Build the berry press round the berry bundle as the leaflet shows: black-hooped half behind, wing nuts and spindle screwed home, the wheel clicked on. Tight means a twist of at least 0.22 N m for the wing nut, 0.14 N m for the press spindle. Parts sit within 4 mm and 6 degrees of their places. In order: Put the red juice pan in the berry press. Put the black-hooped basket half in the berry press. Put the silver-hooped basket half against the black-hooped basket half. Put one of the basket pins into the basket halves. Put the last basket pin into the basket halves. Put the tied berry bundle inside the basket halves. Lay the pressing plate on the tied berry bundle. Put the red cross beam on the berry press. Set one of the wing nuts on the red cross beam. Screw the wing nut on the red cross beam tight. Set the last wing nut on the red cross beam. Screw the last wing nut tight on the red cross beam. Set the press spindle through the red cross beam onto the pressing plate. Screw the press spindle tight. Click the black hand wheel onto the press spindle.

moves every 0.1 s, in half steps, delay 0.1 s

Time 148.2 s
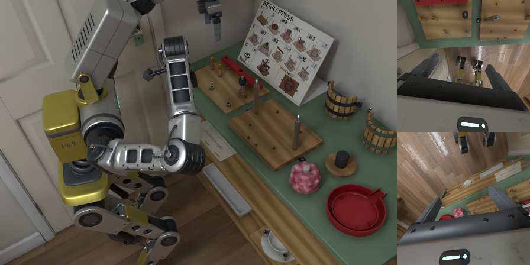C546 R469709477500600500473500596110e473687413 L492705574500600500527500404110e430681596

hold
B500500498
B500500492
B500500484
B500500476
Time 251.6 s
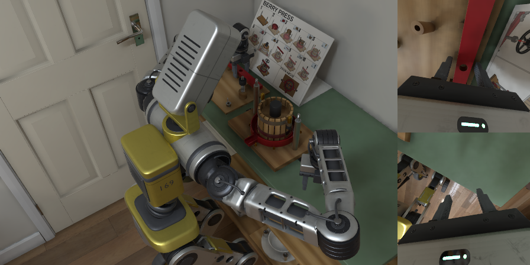C546 R564764439500600500597500475058e556705367 L518793621500600500585500552052e463722578

L500500500500500502460
L500500500500500500460
L500500502500500500490
L500500502500500500490
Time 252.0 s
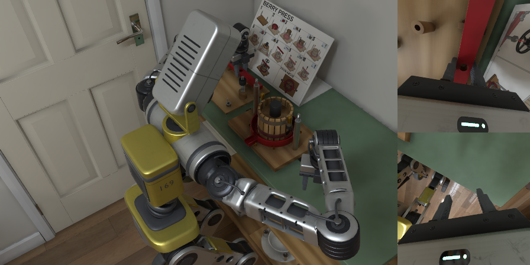C546 R564764439500600500597500475058e556705367 L518793621500600500585500552032e464722577

L500500500500500500490
hold
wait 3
L500484500
L500468500
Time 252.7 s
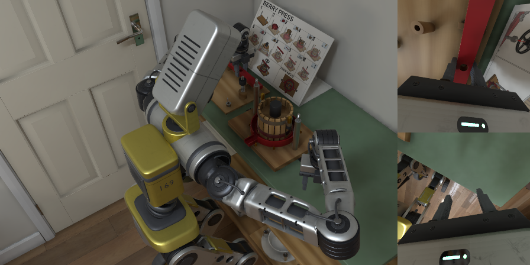C546 R564764439500600500597500475058e556705367 L518793621499600500585500552032e463722577

Re500502500 L500446500e493466504
L502436498
L500444500
L500464500
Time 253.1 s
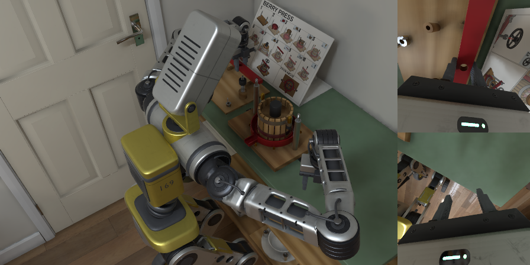C546 R564764439500600500597500475058e556706367 L518783621500600500585500552032e462715578

hold
L500492500
hold
R500500500
L502496498
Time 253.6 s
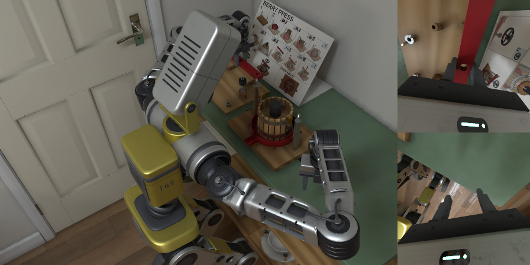C546 R564764439500600500597500475058e556706367 L518780622499600500585500552032e462715578

L503488487
L508478473
L516460451
L523446431
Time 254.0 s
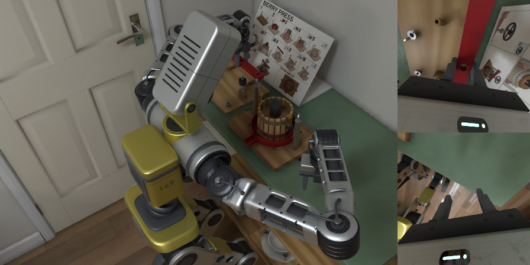C546 R564764439500600500597500475058e556706367 L520775616499600500585500552032e459712579

L525438420
L526436416
L525434414
L525434414
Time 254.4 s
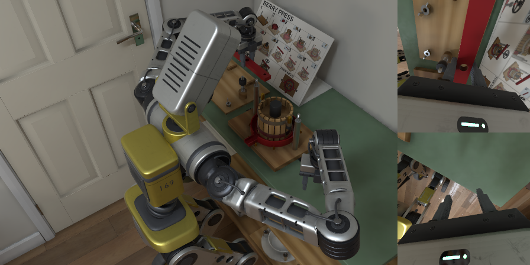C546 R564764439500600500597500475058e556706367 L525762598500600501585500552032e456705578

L525434414
L525434414e513462487
L527438412e515462484
L527444410e525470484
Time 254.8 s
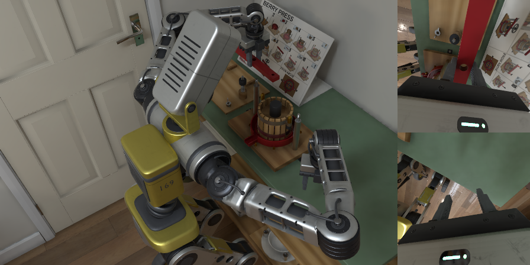C546 R564764439500600500597500475058e556705368 L531749580500600501585500552032e459697576

L530458405e529472481
L531472401500500498500
L532484396
L532494396
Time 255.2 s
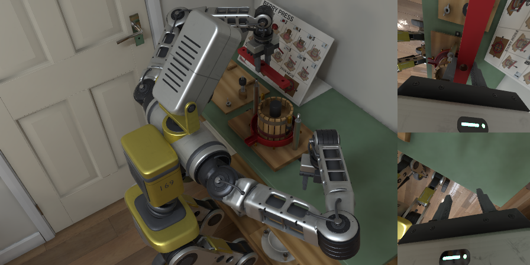C546 R564764439500600500597500475058e556705368 L537743558500600501585499553032e466692571

L530500397498500500500
L528502399
L525508410e546486467
L521514430
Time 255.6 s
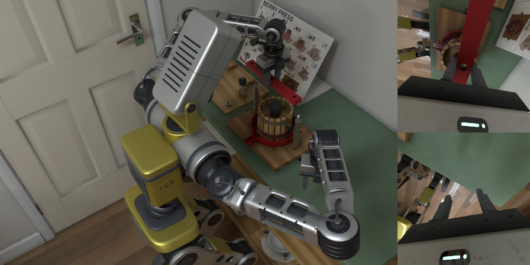C546 R564764439500600500597500475058e556705368 L543744537500600500585500553032e477690565

L513518458
L506518482
L501510496
L500502500
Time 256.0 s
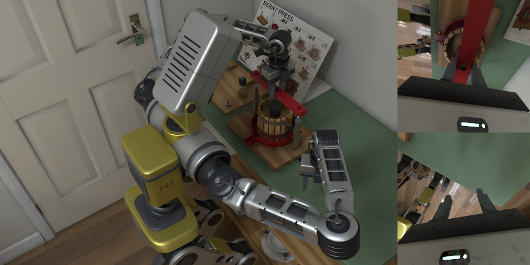C546 R564764439500600500597500475058e556705368 L545748531500600500585500553032e480690563

hold
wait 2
L500504502500498500500
L500508502
L500510502
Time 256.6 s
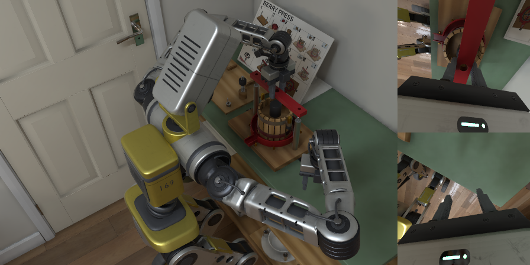C546 R564764439500600500597500475058e556706367 L545749531500600500585500553032e480691563

L500508500
hold
L498502500502500500500
hold
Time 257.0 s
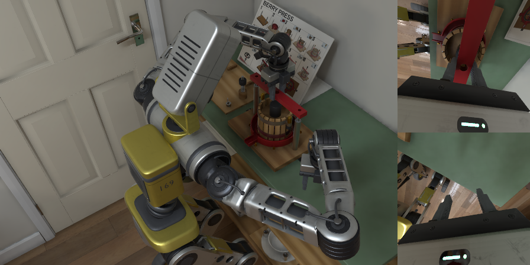C546 R564764439500600500597500475058e556705367 L545750532501600499585500553032e480692564

hold
L500500500
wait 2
L500492500
L498486500
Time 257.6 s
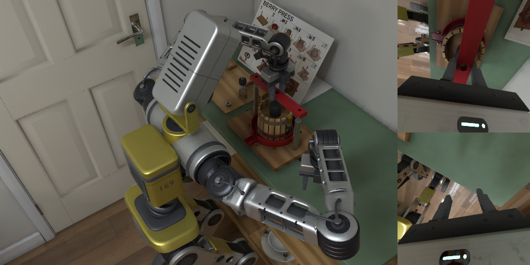C546 R564764439500600500597500475058e556706367 L545750532501600499584499553032e480692564

L500482498
L500484500
hold
L498494502
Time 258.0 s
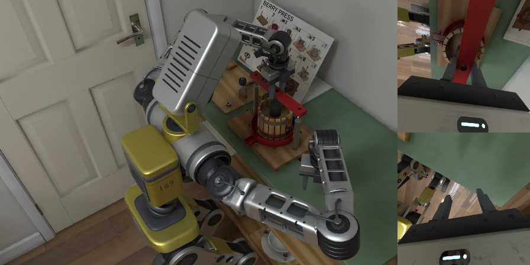C546 R564764439500600500597500475058e556706367 L545748532501600500585499553032e480691563

hold
hold
hold
L502506498
L502512498
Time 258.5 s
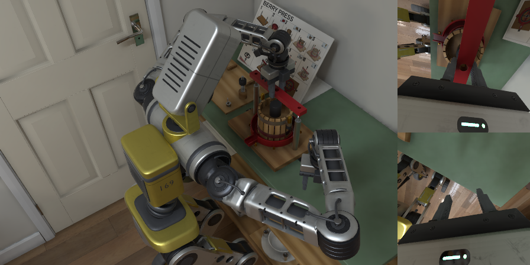C546 R564764439500600500597500475058e556705367 L545747532501600500585499553032e480691563

L500514498500500502500
L500510500
L500506500
hold
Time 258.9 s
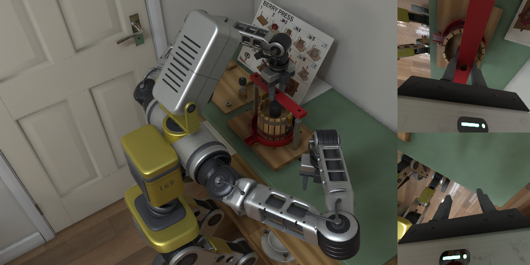C546 R564764439500600500597500475058e556706367 L545751532500600500585500553032e480692563

hold
L500498500
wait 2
L500498502496500501500
L500500502494500501500
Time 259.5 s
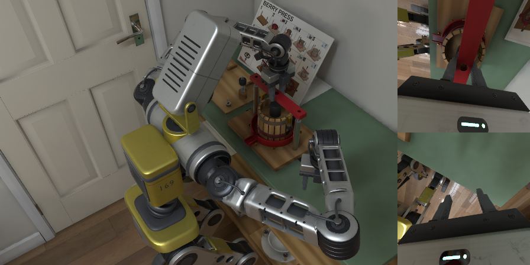C546 R564764439500600500597500475058e556706367 L545751532500600499585501553032e480692564

L501504504492500502500
L501506504494498501500
L501510504496498501500
L501516504500498500500
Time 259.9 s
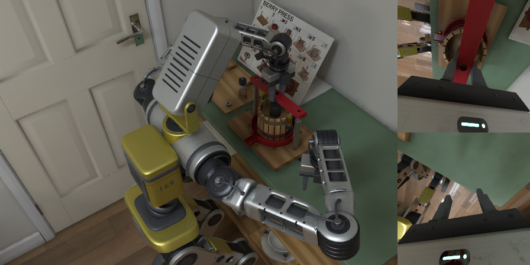C546 R564764439500600500597500475058e556705367 L545752532498600494585504553032e480694564

L500518502506498499500
L500518500510498498500
L500516500508498498500
L500512500
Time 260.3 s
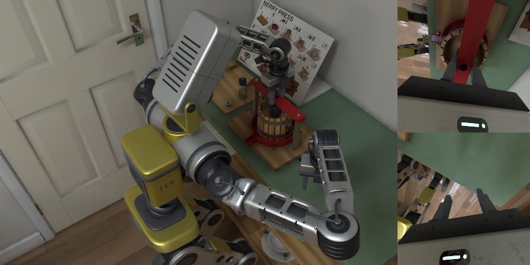C546 R564764439500600500597500475058e556706368 L545756532499600499585501553032e481695564

L500506500502498500500
hold
hold
L500504500498500498520
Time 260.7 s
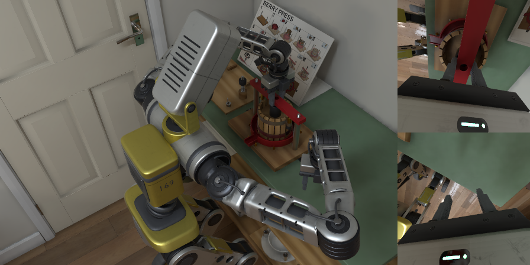C546 R564764439500600500597500475058e556705367 L545757532500600501585500553032e481695564

hold
hold
hold
hold
hold
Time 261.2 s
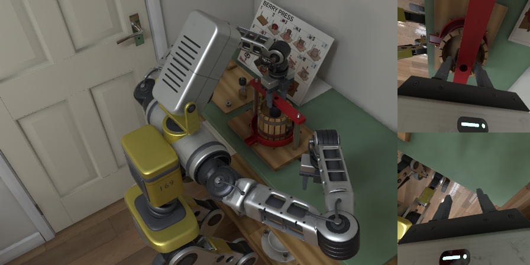C546 R564764439500600500597500475058e556706367 L545757532500600500585500553052e481695564

L500484500
L497466503500498500506
L485444514500494500500
L470432529500488500500e461468511
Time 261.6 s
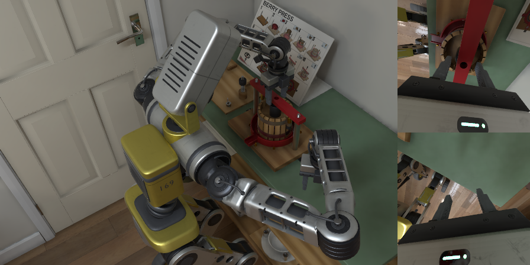C546 R564764439500600500597500475058e556706367 L543751533500600499584500555058e479692565

L452444550500482500500e439472522
L435466566500476502500
L427482574500472502500
L425488575500470500500
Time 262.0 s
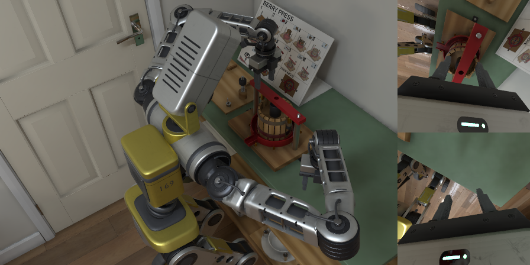C546 R564764439500600500597500475058e556706367 L531742546500600500573500568058e463689571

L425500575500470500500
L428514572500470502500
L437540564500468502500e429528520
L445562554502468500500e436528515
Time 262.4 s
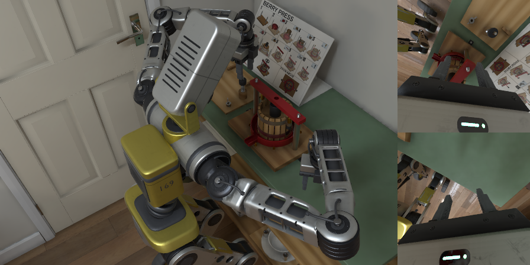C546 R564764439500600500597500475058e556706367 L516745561500600500555500583058e445694577

L453580546500470500500
L461590538500472502500
L465594535500472502500
L468592532500474500500
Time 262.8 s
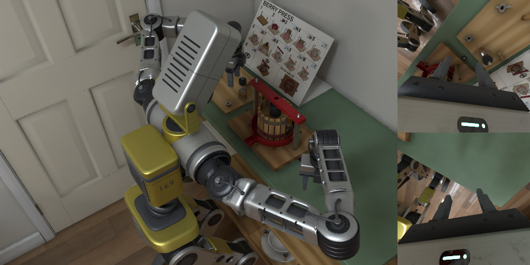C546 R564764439500600500597500475058e556706367 L507764570500600500536500593058e436703580

L473582527500478500500
L480570519500484500500
L490548510502492500500
L495530505
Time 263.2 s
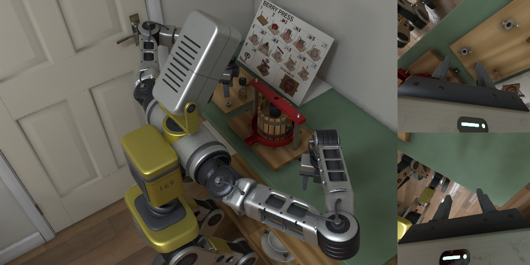C546 R564764439500600500597500475058e556706367 L502779574500600500524500597058e432709581

L498514500500500500500
L500506500
hold
hold
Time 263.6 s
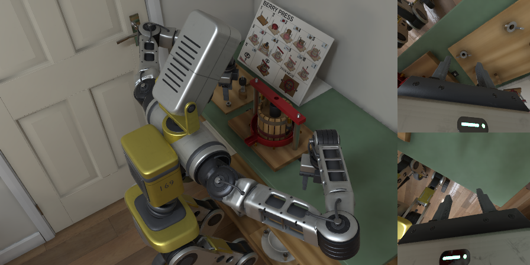C546 R564764439500600500597500475058e556706367 L502781574500600500524500597058e432709581

hold
L500500500500494500500
L502500500500488500500
L502500500500480500500
L502500500500474500500e502492500
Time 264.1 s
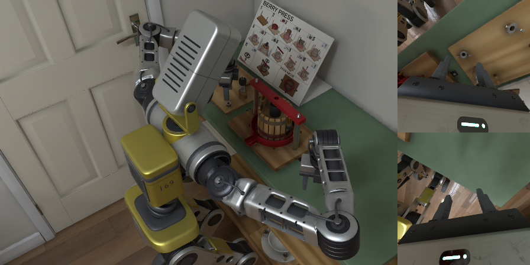C546 R564764439500600500597500475058e556706367 L502781574500600500518500598058e433709581

L500500500500470500500
L500498502500468500500
L500500500500470500500
L500500500500476500500
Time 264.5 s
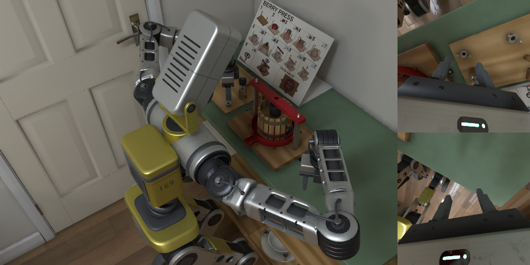C546 R564764439500600500597500475058e556705367 L503781575500600500496500600058e433709581

L500502500500484500500
L500502500500492500500
L500500500500496500500
hold
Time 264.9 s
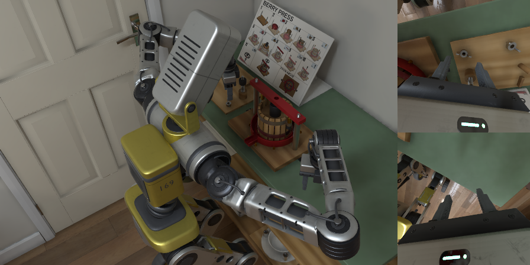C546 R564764439500600500597500475058e556705367 L503781574500600500485500599058e433709581

hold
hold
hold
L498516500
L496534499
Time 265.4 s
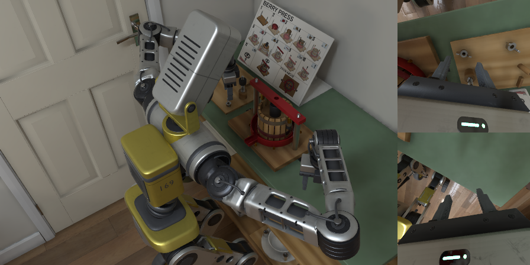C546 R564764439500600500597500475058e556705367 L503782574500600500485500599058e433709581

L496548499
L498550500
L500542500
L500530500
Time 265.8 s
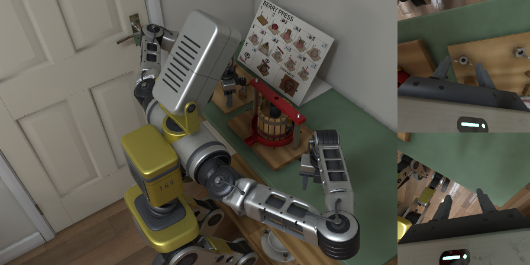C546 R564764439500600500597500475058e556705367 L502792574500600500485500599058e435712581

hold
L500504500
hold
L500500500500500500460
L500500500500500500460
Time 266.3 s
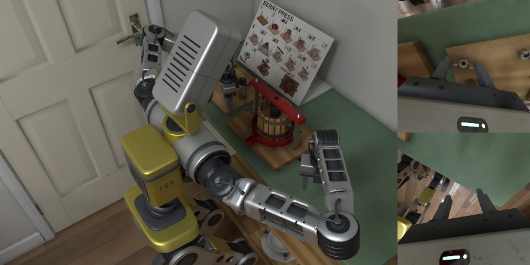C546 R564764439500600500597500475058e556705367 L502794574500600500485500599058e435713581

L500500500500500500460
L500500500500500500490
L500500500500500500490
L500500500500500500490
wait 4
L500484500
L500468500
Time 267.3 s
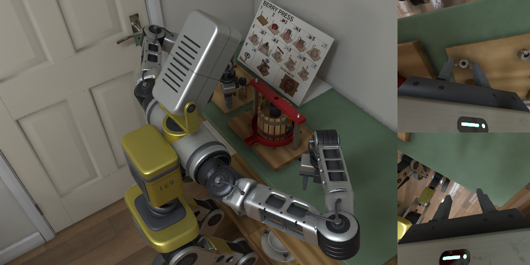C546 R564764439500600500597500475058e556705367 L502794574500600500485500599043e435712581

L500450500e487478497
L500442498
L500452498
L502470500
